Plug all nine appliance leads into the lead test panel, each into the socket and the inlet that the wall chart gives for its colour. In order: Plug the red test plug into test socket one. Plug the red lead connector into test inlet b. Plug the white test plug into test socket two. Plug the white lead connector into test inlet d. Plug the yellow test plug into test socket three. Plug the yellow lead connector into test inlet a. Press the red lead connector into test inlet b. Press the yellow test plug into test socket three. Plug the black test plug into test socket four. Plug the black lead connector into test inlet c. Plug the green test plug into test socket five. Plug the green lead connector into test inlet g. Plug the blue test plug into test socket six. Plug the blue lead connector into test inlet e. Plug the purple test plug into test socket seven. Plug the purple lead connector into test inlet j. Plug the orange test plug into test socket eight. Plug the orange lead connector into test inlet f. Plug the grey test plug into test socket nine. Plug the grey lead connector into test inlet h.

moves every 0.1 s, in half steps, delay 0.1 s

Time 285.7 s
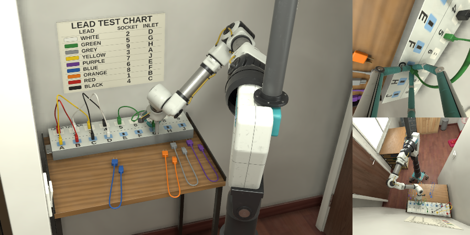C533 R488806691492586550484450585008t500492696i510505699m490506698e567688671

R500508500
R502514498t500519491i466481482m532480483
R502518496
R502522496t500518492
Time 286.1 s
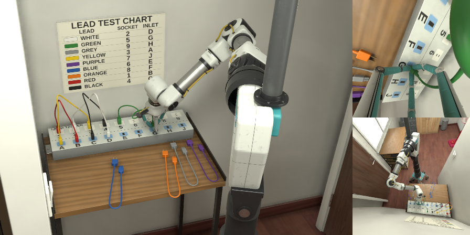C533 R488806691494591541483459589007t500493696i510504699m491507698e567687671

R500522498t500516494
R500524498
R500526500
R500524500
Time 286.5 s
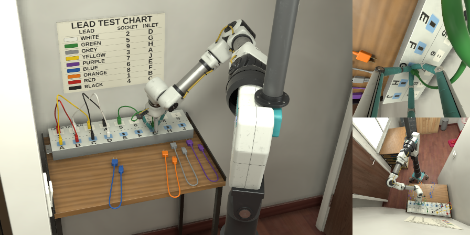C533 R488807691495591541483459589005t500495695i509501698m490506698e566688671

hold
R500508500
R502500500
R502494500
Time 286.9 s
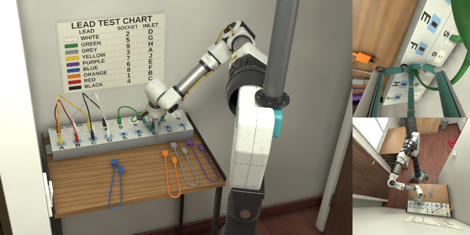C533 R488808690495591541483459589004t500495695i509500698m490505698e566689671

R502490500
hold
hold
R502496498
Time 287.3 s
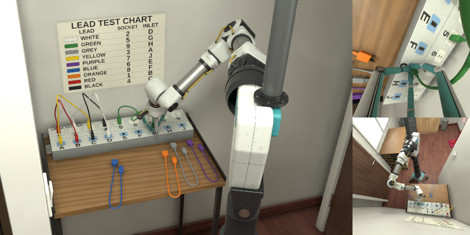C533 R488808691495592540482460590005t500494695i509499698m490504698e566688671

hold
R502498498
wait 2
Rt500514495i470488486m530485486
Rt500504499i484496494m516493494
Rt500493503i500506500m500502500
Rt500489504i506509501m495505501
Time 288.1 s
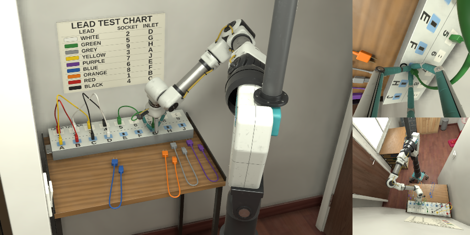C533 R488808691495591540482460590006t500493696i510500698m490504698e566687671

Rt500489503i506510501m494505501
Rt500489503i505509501m495504501
Rt500489503i502503501m498501501
Rt500489503i500499500
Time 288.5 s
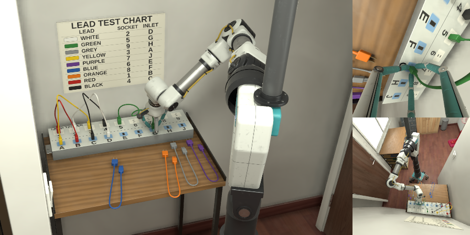C533 R488807691495591540483459590021t500487698i516511699m484509700e567687671

R502500494t500489503i499498500m501499500
R502498492t500488503
R504490490
R504480488t500489503
R505464476
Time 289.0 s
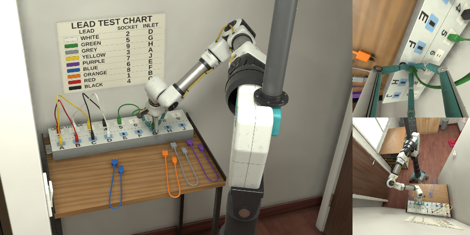C533 R488807691495591540483459590023t500482699i516509699m484509700e567687671

R509446458
R518434430502494498500t500504499
R528438393504482494500t500507498
R529454377510462486500t500507498
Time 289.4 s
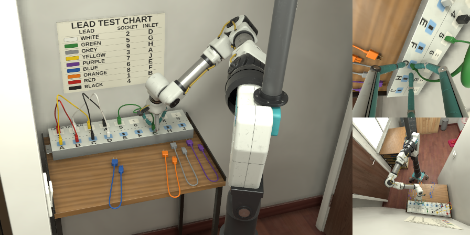C533 R489800685495591540482459590028t500475701i515509699m484509700e569683671

R521472381515440476500
R508486402519422468500
R494494420521414464500
R485500436523412461500
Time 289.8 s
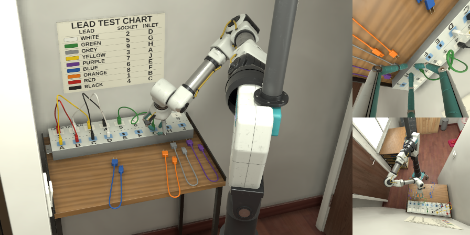C533 R493794667492589545453457577023t500482699i515509699m484509700e569683671

R479504446525414459500
R475508457529416457500e462554493
R475510461529416455500
R473512463531418453500
